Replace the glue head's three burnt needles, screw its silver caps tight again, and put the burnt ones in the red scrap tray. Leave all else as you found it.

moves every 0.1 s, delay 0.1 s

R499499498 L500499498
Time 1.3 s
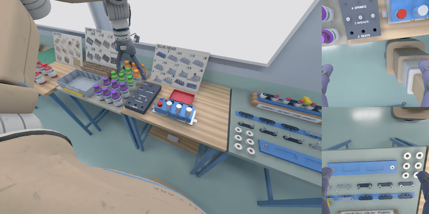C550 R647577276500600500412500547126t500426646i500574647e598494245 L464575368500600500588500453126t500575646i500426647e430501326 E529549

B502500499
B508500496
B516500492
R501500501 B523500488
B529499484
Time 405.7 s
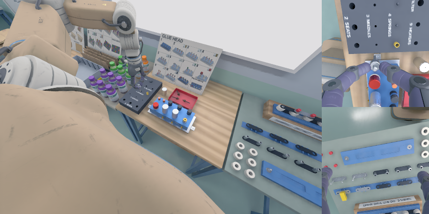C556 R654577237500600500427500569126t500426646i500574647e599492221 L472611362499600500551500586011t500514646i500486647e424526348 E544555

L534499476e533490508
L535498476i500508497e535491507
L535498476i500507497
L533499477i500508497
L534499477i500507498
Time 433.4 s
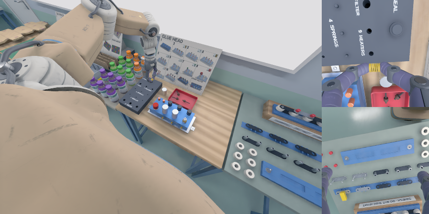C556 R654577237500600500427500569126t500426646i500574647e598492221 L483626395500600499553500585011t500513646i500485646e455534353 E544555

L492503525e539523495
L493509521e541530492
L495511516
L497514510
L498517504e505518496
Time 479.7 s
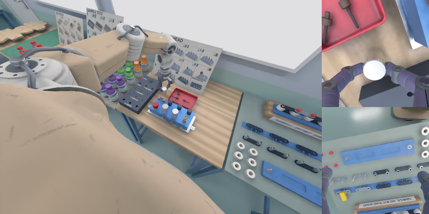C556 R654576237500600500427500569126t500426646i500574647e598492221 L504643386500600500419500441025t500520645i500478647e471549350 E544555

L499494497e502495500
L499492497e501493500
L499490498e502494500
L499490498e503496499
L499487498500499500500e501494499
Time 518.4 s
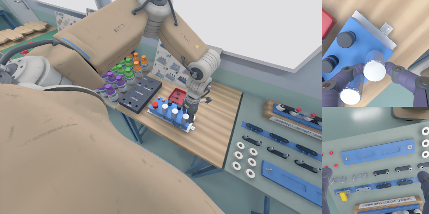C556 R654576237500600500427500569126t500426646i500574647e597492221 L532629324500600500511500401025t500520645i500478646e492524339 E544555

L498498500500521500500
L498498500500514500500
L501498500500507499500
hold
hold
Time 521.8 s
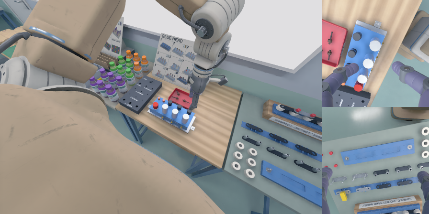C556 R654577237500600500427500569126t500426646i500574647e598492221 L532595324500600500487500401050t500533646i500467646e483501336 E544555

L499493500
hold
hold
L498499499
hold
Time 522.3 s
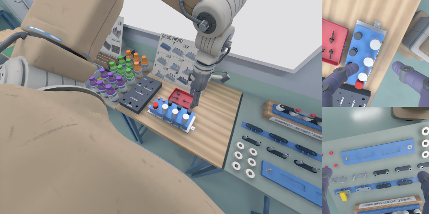C556 R654577237500600500427500569126t500426646i500574647e598492221 L532592324500600500487500401050t500533646i500467646e482499335 E544555

hold
hold
hold
hold
hold
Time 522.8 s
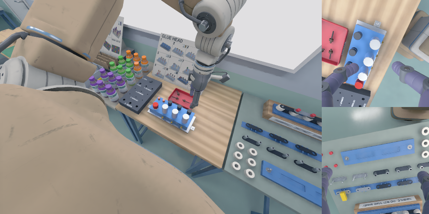C556 R654577237500600500427500569126t500426646i500574647e598492221 L532592324500600500487500401050t500533646i500467646e482499335 E544555

done
